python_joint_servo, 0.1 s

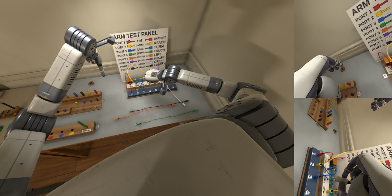R joints 16 61 -35 115 39 -39 -6, 535 -277 196, 41 -16 -90, 66 73 17, 1, tips 18 34 106, 19 57 107, 7 45 62, -10 43 56, -22 41 51. L joints 64 7 -53 88 25 -99 53, 625 -13 356, 0 0 -100, -100 0 0, 96, tips 15 12 123, 21 -106 124, 4 -106 125, -13 -107 122, -28 -104 102. Torso joints 843. Base. Camera 112 -32 741, 48 -25 -84, -46 -89 0
right.servo_j([0.283, 1.065, -0.610, 2.008, 0.673, -0.676, -0.107])
right.gripper.move(0.001)
right.move_thumb(0.018, 0.034, 0.106)
right.move_index(0.019, 0.057, 0.107)
right.move_middle(0.007, 0.045, 0.062)
right.move_ring(-0.010, 0.043, 0.056)
right.move_little(-0.022, 0.041, 0.051)
left.servo_j([1.113, 0.120, -0.919, 1.536, 0.442, -1.729, 0.918])
left.gripper.move(0.096)
left.move_thumb(0.015, 0.012, 0.123)
left.move_index(0.021, -0.106, 0.124)
left.move_middle(0.004, -0.106, 0.125)
left.move_ring(-0.013, -0.107, 0.122)
left.move_little(-0.028, -0.104, 0.102)
torso.move(0.843)
base.move(0.000, 0.000, 0.000)

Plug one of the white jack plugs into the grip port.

right.servo_j([0.354, 1.082, -0.703, 1.837, 0.729, -0.463, -0.366])
right.gripper.move(0.000)
right.move_thumb(0.018, 0.040, 0.103)
right.move_index(0.019, 0.052, 0.105)
right.move_ring(-0.010, 0.043, 0.055)
right.move_little(-0.021, 0.041, 0.051)
